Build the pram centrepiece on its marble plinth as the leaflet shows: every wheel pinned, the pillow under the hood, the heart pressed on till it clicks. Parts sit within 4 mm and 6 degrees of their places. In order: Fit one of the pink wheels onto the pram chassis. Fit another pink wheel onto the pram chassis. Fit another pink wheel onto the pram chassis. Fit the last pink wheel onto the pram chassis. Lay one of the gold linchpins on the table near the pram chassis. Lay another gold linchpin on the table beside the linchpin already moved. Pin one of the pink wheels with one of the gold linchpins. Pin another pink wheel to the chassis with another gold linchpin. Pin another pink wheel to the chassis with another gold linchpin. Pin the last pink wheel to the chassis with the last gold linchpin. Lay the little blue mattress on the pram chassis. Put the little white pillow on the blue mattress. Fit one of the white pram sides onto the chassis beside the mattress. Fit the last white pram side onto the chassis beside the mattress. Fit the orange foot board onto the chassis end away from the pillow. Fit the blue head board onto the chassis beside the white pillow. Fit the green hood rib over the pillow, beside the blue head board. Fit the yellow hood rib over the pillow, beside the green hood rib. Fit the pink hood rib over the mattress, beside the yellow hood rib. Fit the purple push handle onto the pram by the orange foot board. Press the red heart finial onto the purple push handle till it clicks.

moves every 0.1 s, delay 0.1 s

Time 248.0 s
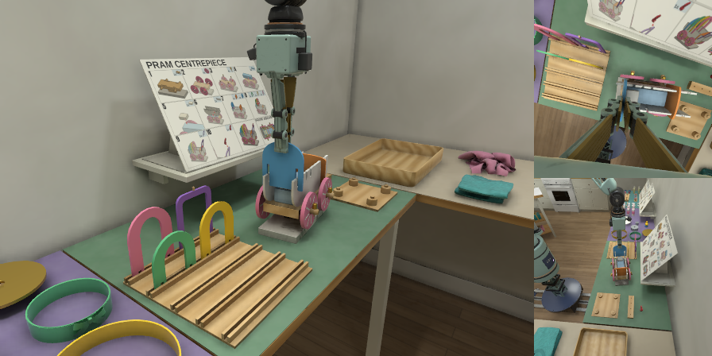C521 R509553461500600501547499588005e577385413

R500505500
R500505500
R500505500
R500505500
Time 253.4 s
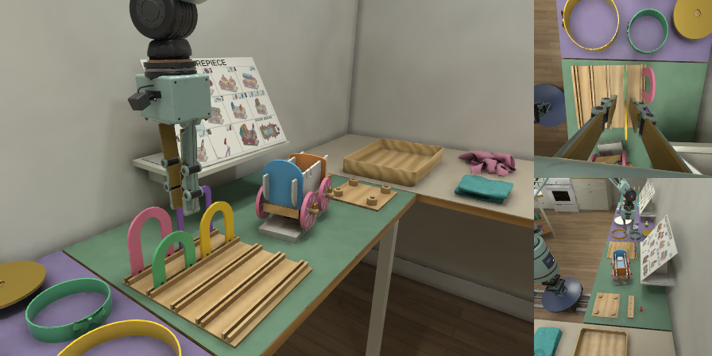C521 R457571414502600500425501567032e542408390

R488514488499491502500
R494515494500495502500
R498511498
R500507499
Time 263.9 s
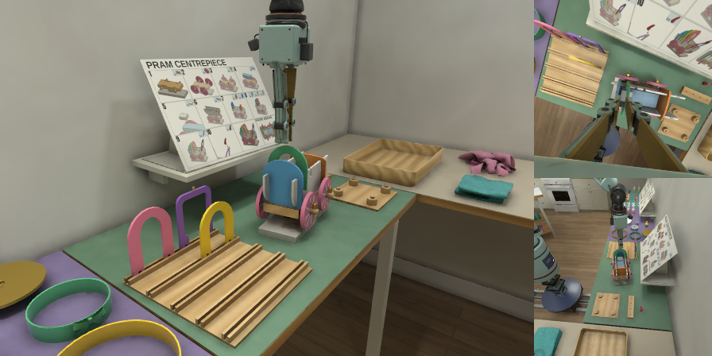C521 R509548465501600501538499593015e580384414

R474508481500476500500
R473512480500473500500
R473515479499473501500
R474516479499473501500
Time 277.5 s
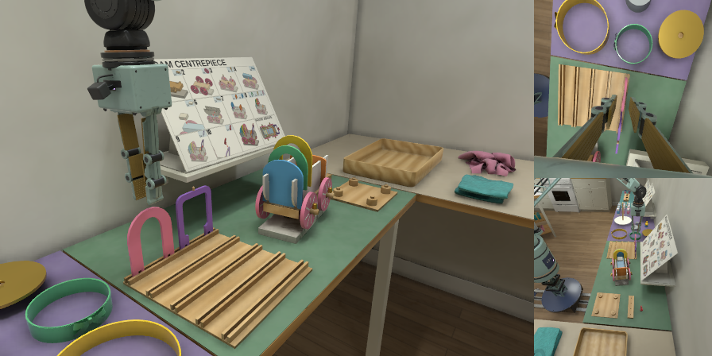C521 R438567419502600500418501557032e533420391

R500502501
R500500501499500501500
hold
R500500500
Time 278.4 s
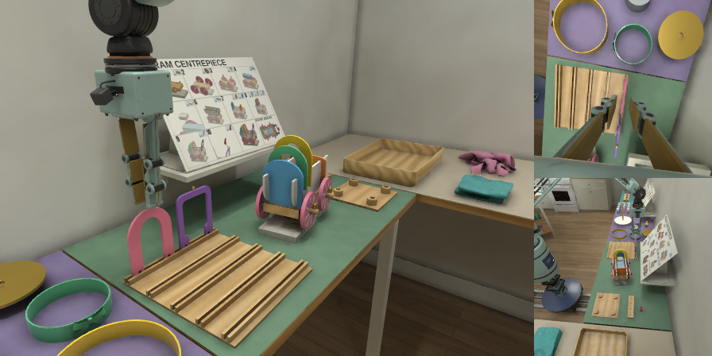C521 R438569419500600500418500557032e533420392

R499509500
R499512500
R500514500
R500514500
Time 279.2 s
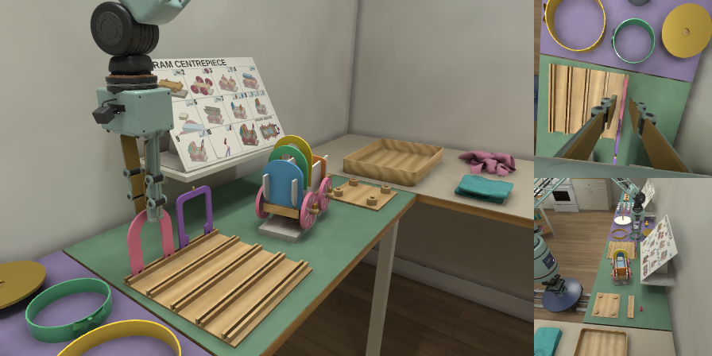C521 R438577419500600500418500557032e530424393

hold
R500500500500500500468
hold
hold
hold
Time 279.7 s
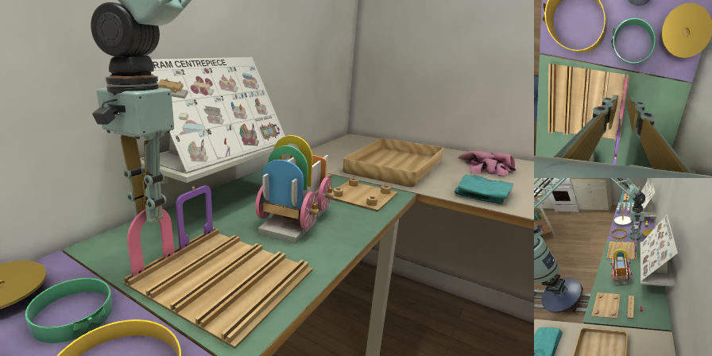C521 R438577419500600500418500557020e530425393

hold
hold
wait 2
R500494500
R500487500
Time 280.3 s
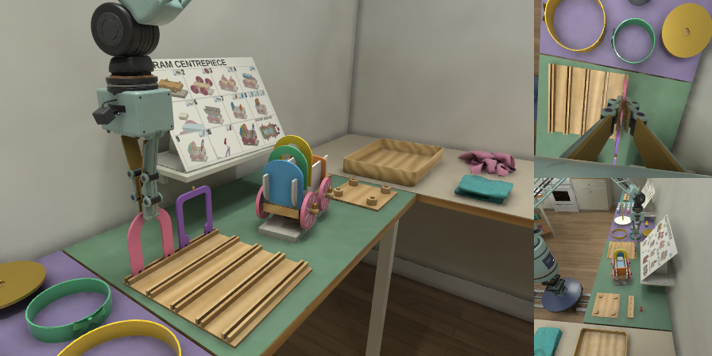C521 R438577419500600500418500557005e530425393

R499478500
R498472502
R496461506
R494451511
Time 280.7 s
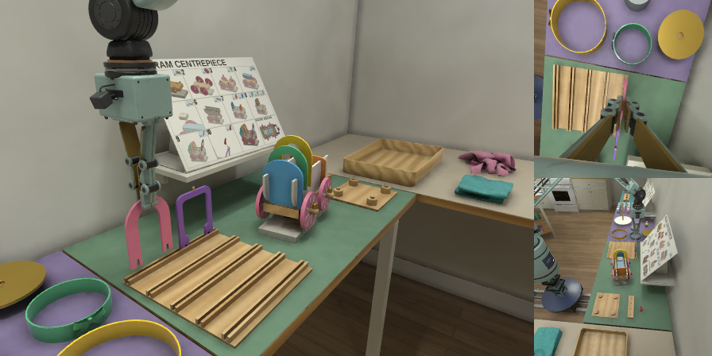C521 R437569420500600500418500557005e533420392

R494444516500502499500
R499444520500505499500
R509453524500509499500
R519463528500513500500
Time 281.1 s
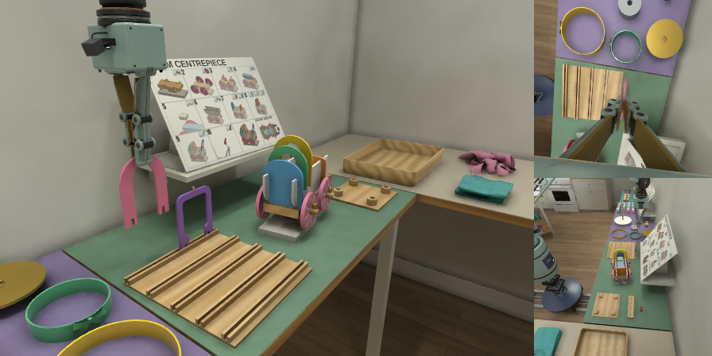C521 R435547426500600500420500560005e538413393

R530474534500518500500
R540477539500522499500
R545479543500525499500
R547478544500526499500
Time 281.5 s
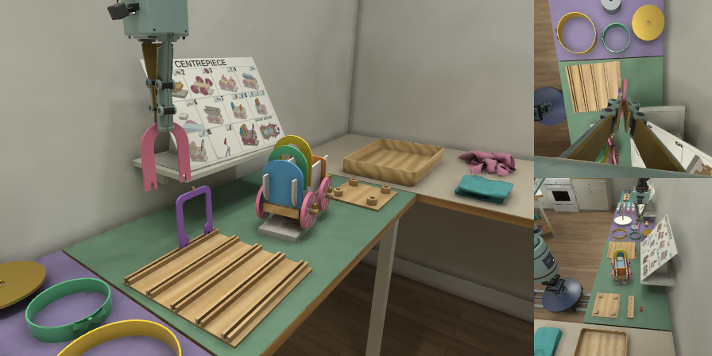C521 R447534439499600500437499578005e549403399

R547479544500526498500
R548478544500526498500
R547479544500526498500
R548479544500526498500
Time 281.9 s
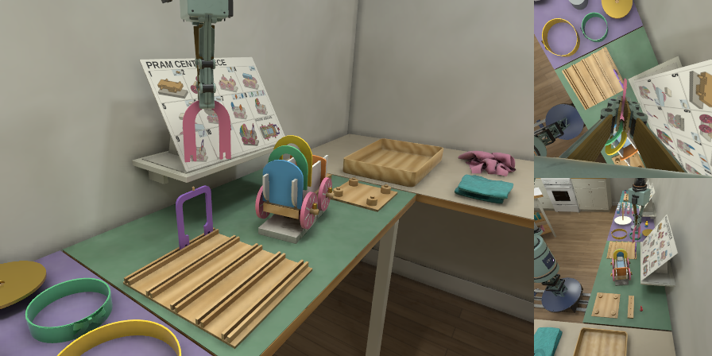C521 R467525457498600500471500596005e564392407

R547479545500526498500
R546480544501525497500
R543482539501523497500
R539487532501521498500
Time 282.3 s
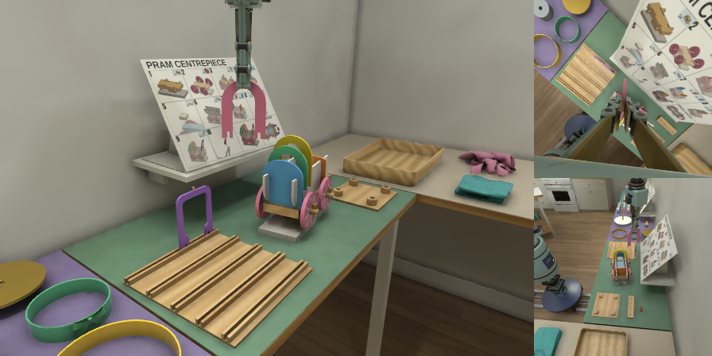C521 R488516475498600500508501600005e578385414

R536497522501517498500
R535508513501514498500
R535522501501512498500
R535531492500510499500
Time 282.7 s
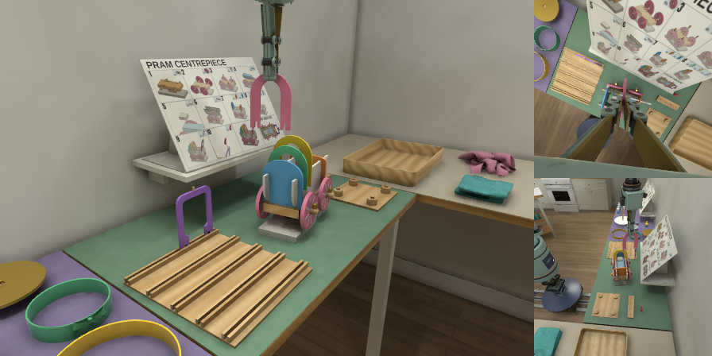C521 R502513485499600500532500595005e587381417

R531533487500507499500
R525528488500505499500
R517523492500503499500
R510521495500502499500
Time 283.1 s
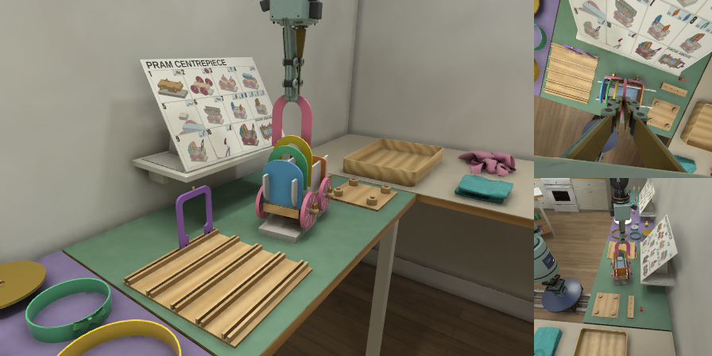C521 R517527481499600501545500589005e592378416

R504517498
R502513498
R501507500
R500502500
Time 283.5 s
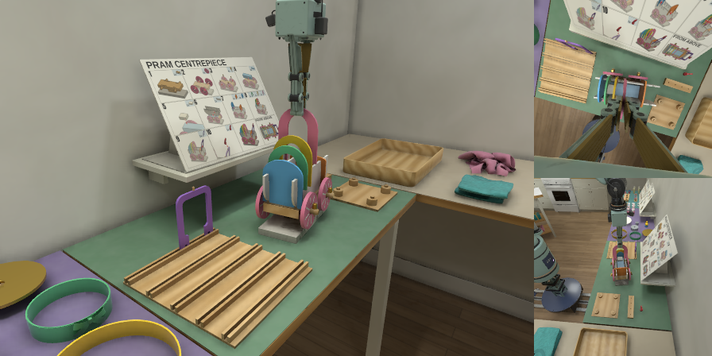C521 R519535480500600500547499588005e590379417

hold
hold
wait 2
R499502501
R499503501
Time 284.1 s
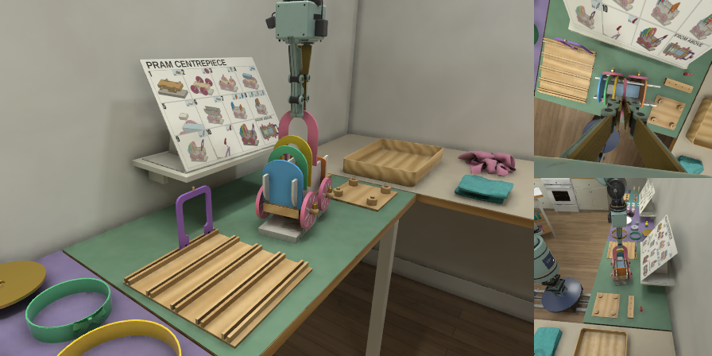C521 R519535480500600501547499588005e590379417

R500505501
R500505500
R500506500500500501500
R500506500
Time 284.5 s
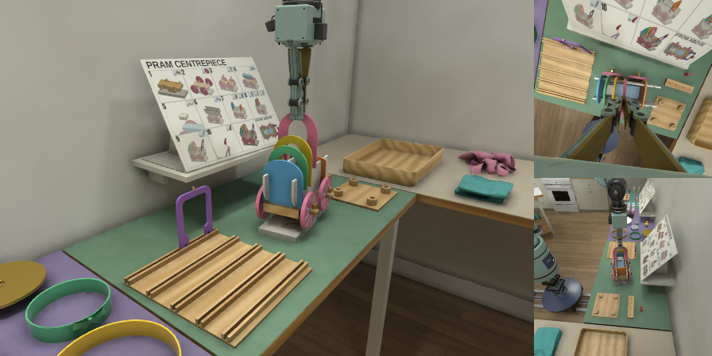C521 R519537480500600501547499588005e589380418

R500505500
R500505500
R500505499
R500506500
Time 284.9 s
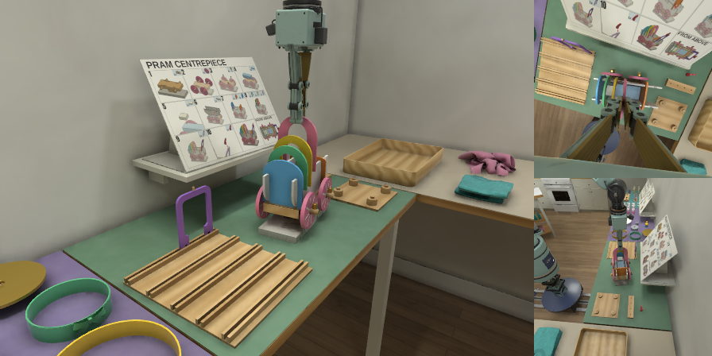C521 R519539480500600500547500588005e589381419

R500505500
R500505500
R500505499
R500506500
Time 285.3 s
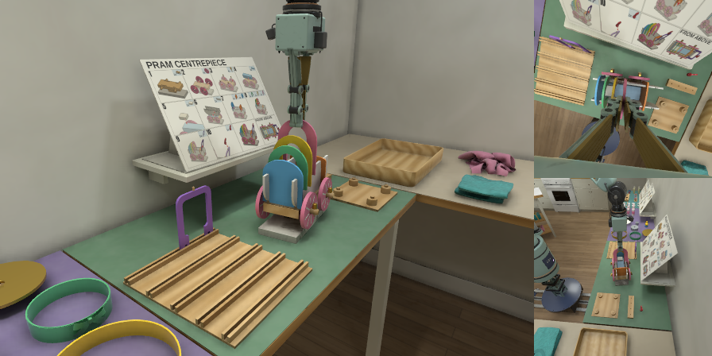C521 R519542480500600500547500588005e588382420

R500505500
R500505500
R500505500
R500506500
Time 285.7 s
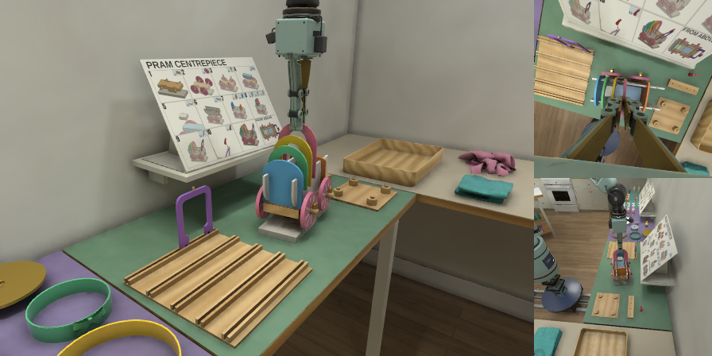C521 R519544480500600500547500588005e587383420

R500505500
R500505500
R500505500
R500504500
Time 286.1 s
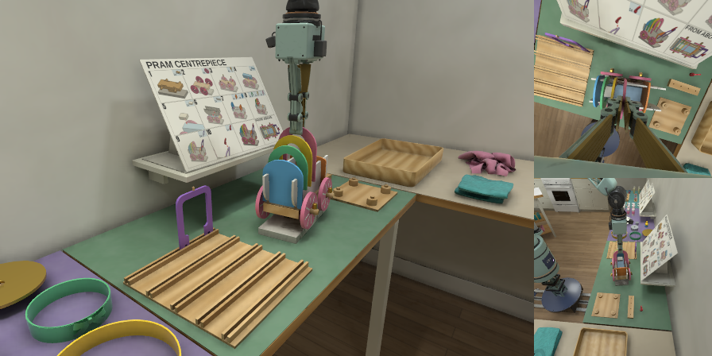C521 R519546480500600500547500588005e586383421

R500502500
hold
hold
R500500500500500500514
R500500500500500500509
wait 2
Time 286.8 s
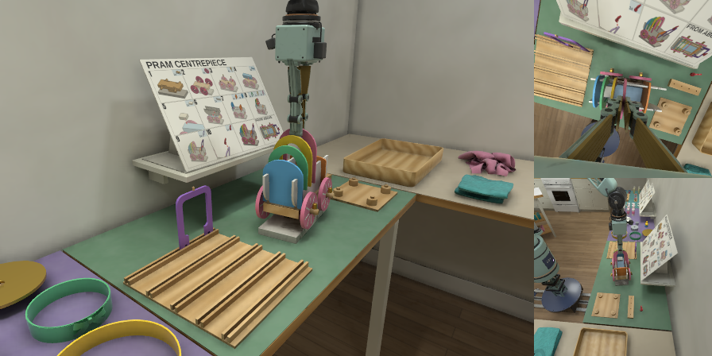C521 R519547480500600500547500588005e586384422

hold
hold
hold
hold
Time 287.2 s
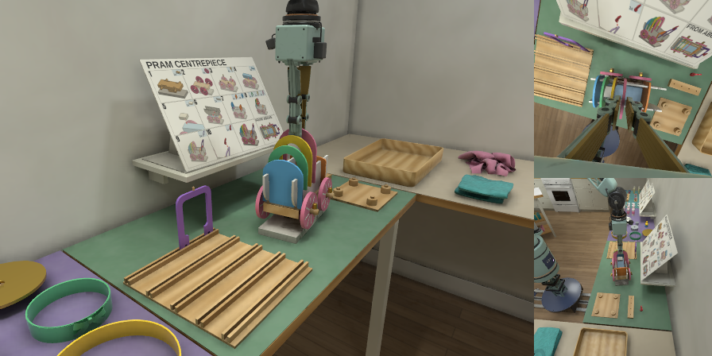C521 R519547480500600500547500588015e586384422

hold
R500494500
R500487500
R499480499
R497480498500498499500
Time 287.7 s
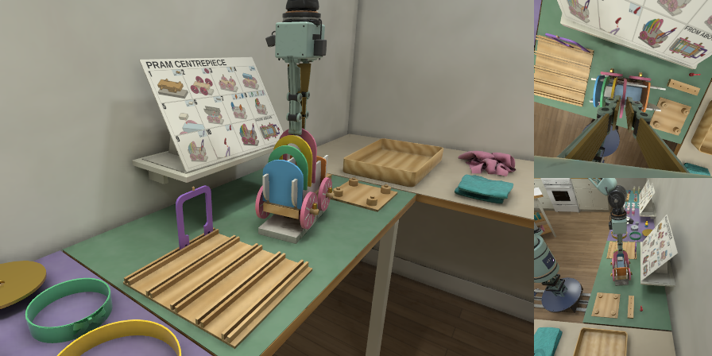C521 R519545480500600500547500588015e587383421

R491487495500495499500
R484496491500491498500
R473504486500485497500
R463508480501480495517
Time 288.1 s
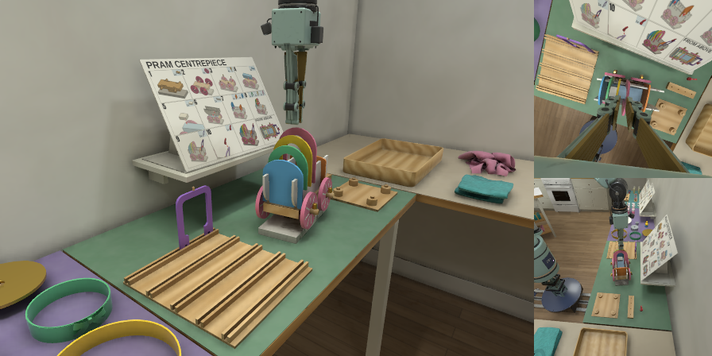C521 R515539478501600501540499592015e586382418

R458512476502476495500
R457516474502473495500
R458518474501472495500
R457519474501473495500
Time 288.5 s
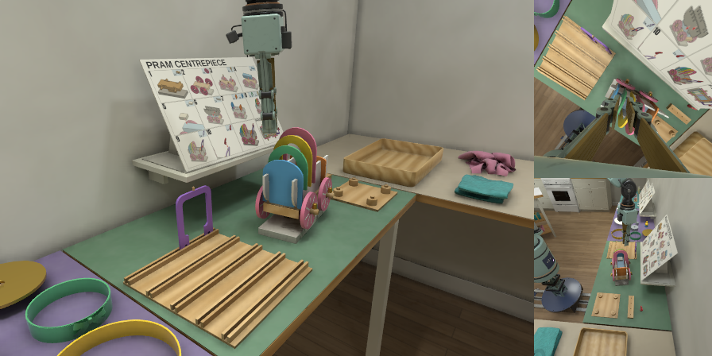C521 R499543469508600504507496600024e572389414

R458519475501473496500
R458519474502473496500
R459519474502473496500
R458519474502473497500
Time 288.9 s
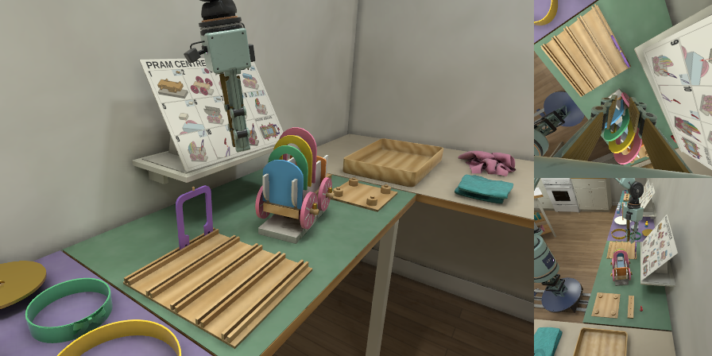C521 R481551458514599509467496594032e556400407

R459518476501473497500
R461517476501474497500
R466516480501478497500
R473513483501482498500
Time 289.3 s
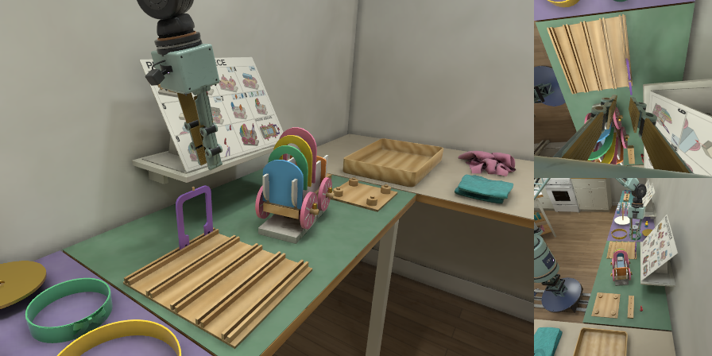C521 R463559448516597516433499574032e542411399

R481513489501487500500
R488515494501491500500
R495515499501495501500
R498513501
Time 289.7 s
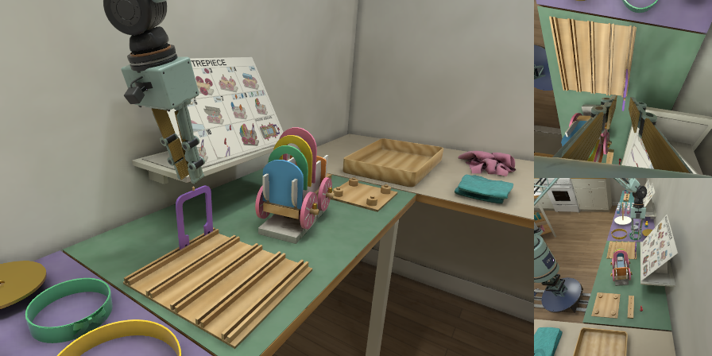C521 R455565442516597521419501559032e535419395

R501505502
hold
R500500500
hold
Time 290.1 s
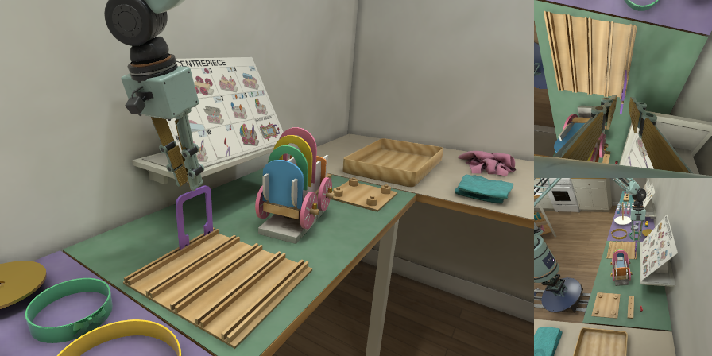C521 R454568443515597522418500557032e534420395

hold
hold
R501503501
R501507502
R502512502
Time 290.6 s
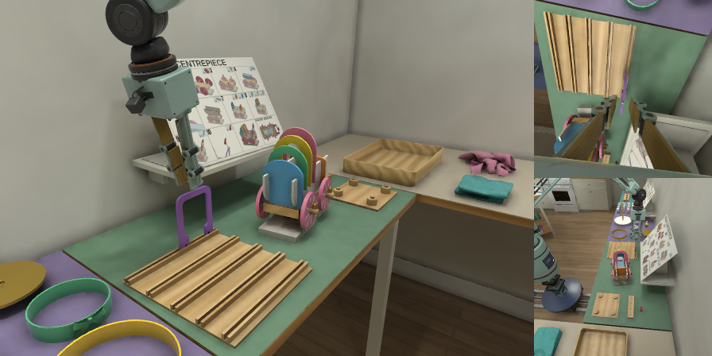C521 R454568443515597522418500557032e534420395

R502515503
R502516503
R502516503
R502512502
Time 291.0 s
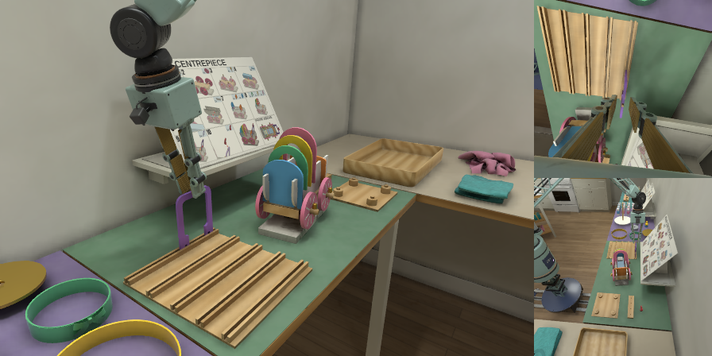C521 R455574444515597521418500557032e533422397

R501508502
R500504502
hold
R500500500
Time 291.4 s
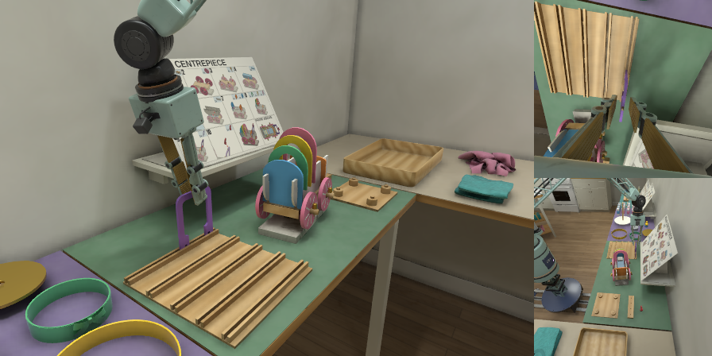C521 R455578445515597521418500557032e532424398

R500499500500500500468
R500500500
hold
hold
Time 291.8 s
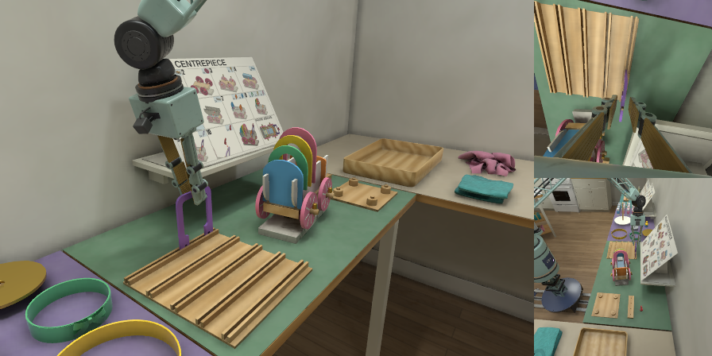C521 R455578445515597521418500557024e532424398

hold
hold
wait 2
R500493500
R501486500
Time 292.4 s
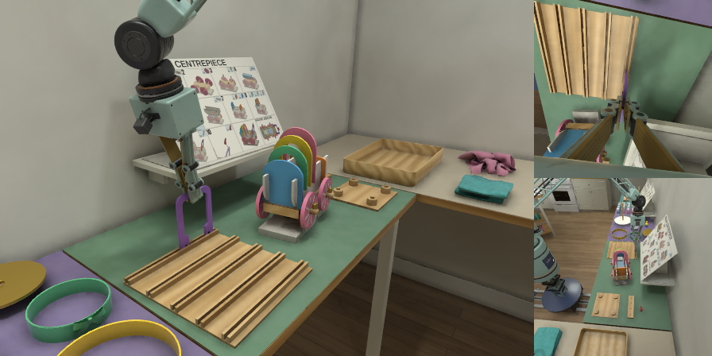C521 R455578445515597521418500557005e532424398

R502479501
R504476504
R511471511500502501500
R518464519500503502500
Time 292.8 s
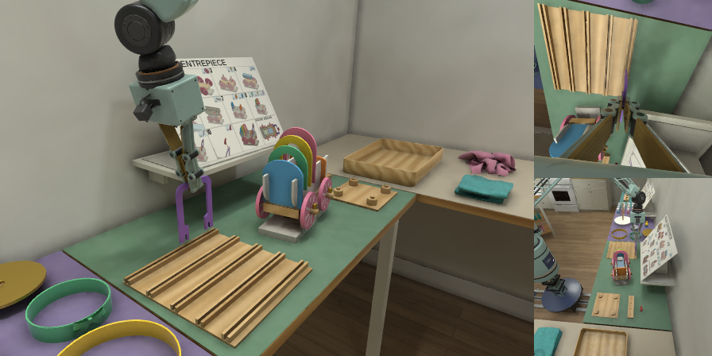C521 R456571446514597522418499557005e535420397

R524455525500504502500
R527450529500506502500
R530450533500508502500
R533453536500510501500
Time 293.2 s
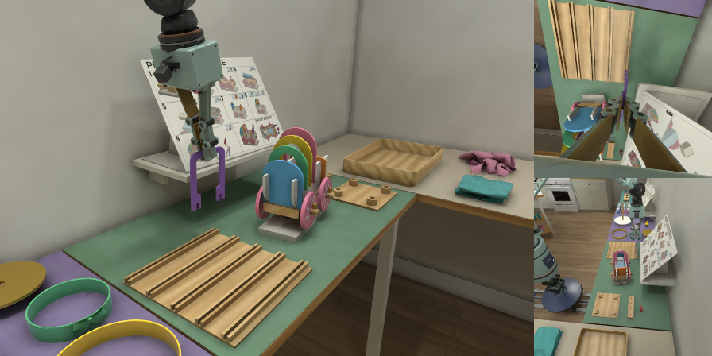C521 R466553455511597522422495562005e548405400

R536461541498515500500
R538470546497519500500
R539483551494523499500
R540490552493526498500
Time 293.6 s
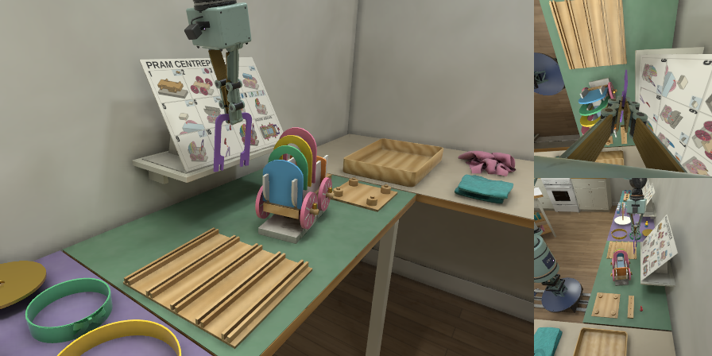C521 R481536472511598517436494576005e562395409

R540495553492527498500
R540495552491527498500
R541495553491527499500
R541496553491526499500
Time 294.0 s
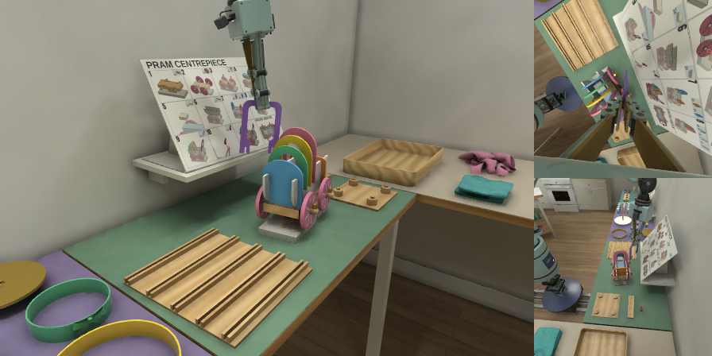C521 R498532493516599500470505595005e569399427

R541496553491525500500
R540496553491524501500
R536496547491522501500
R533498539492519500500
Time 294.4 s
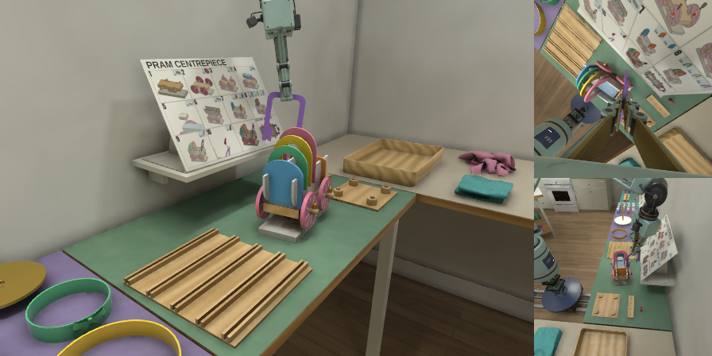C521 R515529515512598481506518598005e579407448

R531503525491516499500
R532507512490514498500
R533512498489512497500
R531515489488510496500
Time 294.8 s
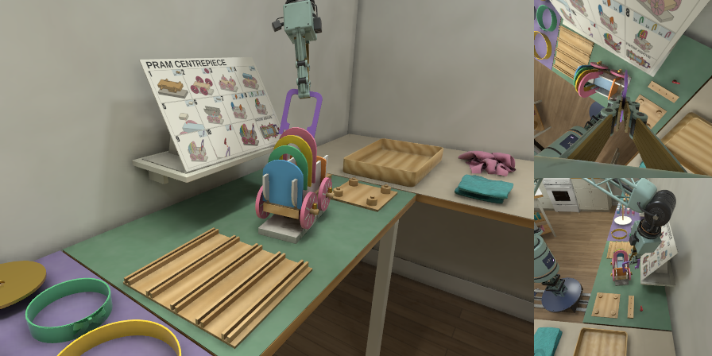C521 R529530527505594466530531590005e589414462

R524516487490507496500
R514516489492505497500
R506515491
R501512494
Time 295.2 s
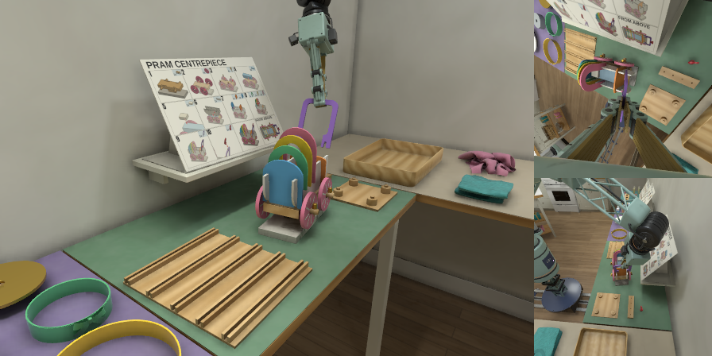C521 R539536522504588453542541581005e594417468

R499506496
R499502499
hold
hold
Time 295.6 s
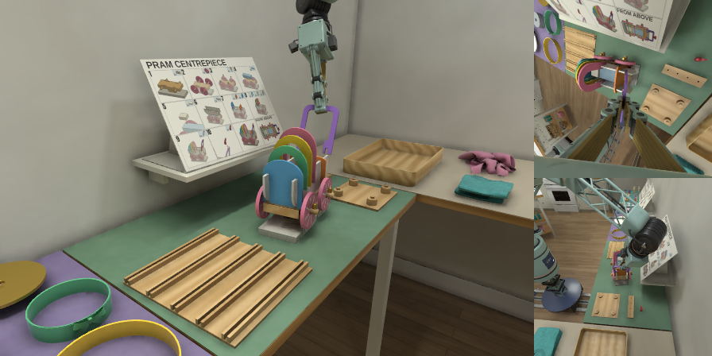C521 R540539520504588452542542580005e593418469

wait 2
R500501500500500501500
R500503500
R499504499499500501500
R498505498
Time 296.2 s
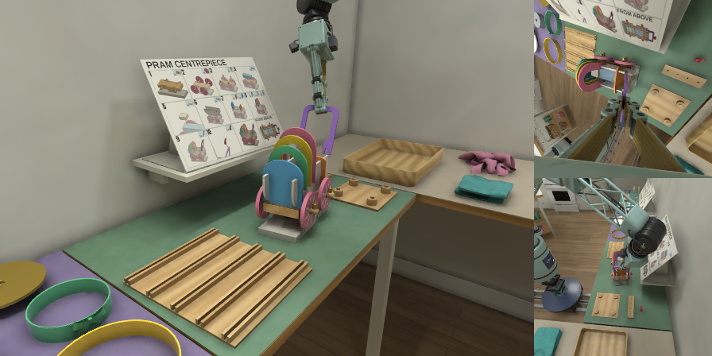C521 R540540520504588452542542580005e593418469

R499505498
R499505498
R499505498
R499505498
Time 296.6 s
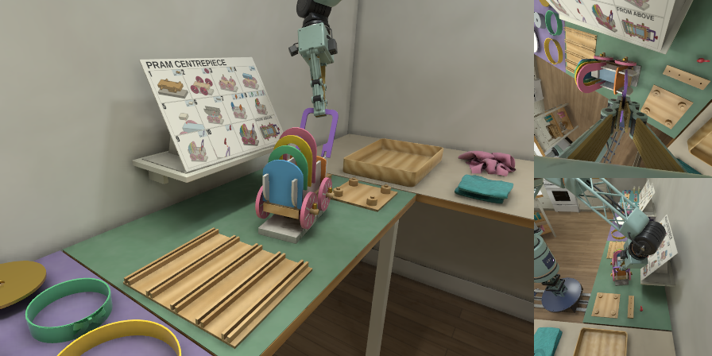C521 R539542519503587451542543580005e592419469

R499505498
R499505498
R499505497
R499505497
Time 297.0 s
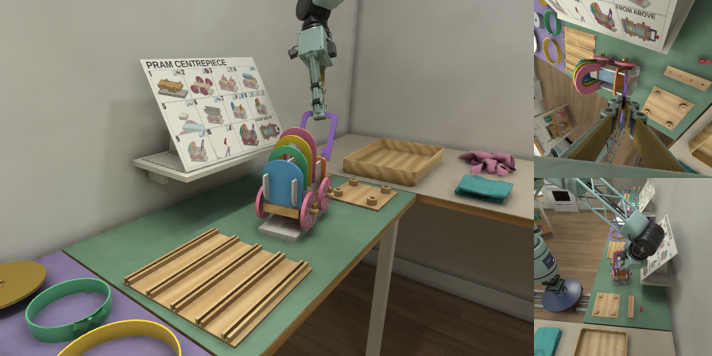C521 R539544519503587451542543580005e592420469

R499505498
R499505498
R499505498
R498505498
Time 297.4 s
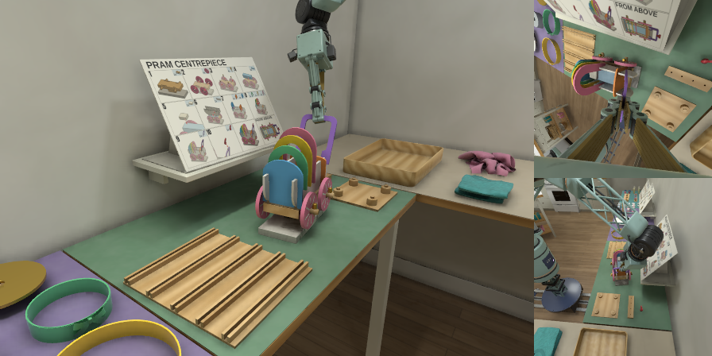C521 R538547518503587451542543580005e591420469

R498505498
R499505498
R499506498
R499506498
